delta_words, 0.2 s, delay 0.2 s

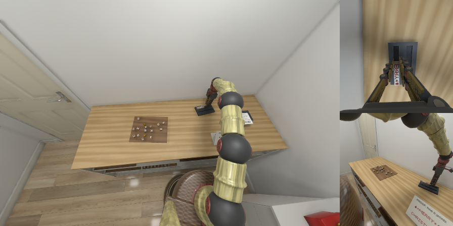R 373 917 703, 0 100 -1, 28 -1 -96, 19. Base. Camera 1833, 0 84 54, 100 0 0

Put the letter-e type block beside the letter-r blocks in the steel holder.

R down 7 cw 1 close 6 B500500500
